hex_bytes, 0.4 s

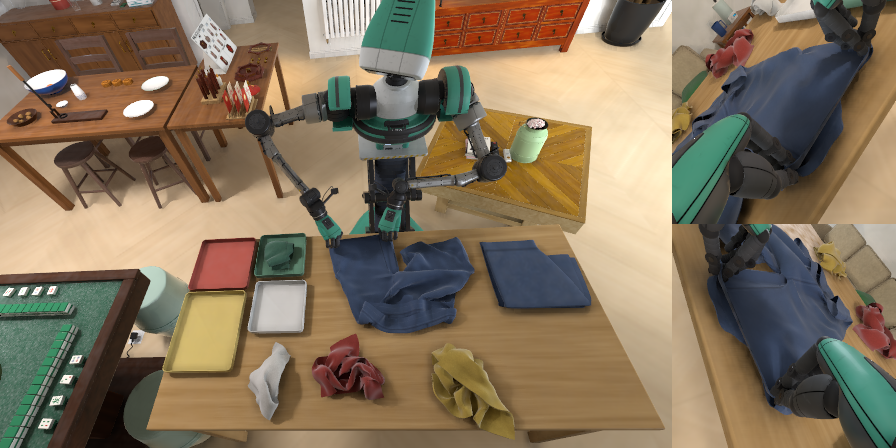R -102 1076 745, 0 100 -1, 63 -1 -77, 0, tips 12 44 125, 21 47 125, 1 52 127, -13 47 122, -28 49 109. L 95 1075 758, 0 100 -1, 43 1 90, 0, tips 16 -39 125, 22 -52 126, 5 -50 125, -13 -47 122, -27 -49 109. Base. Camera 1108, -7 79 61, 100 9 0

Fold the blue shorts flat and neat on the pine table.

8077E37E1800800800FFF8008008008008008008008008008008008008008008008018127E1800800800FEE800800800800800800800800800800800800800800800800800800
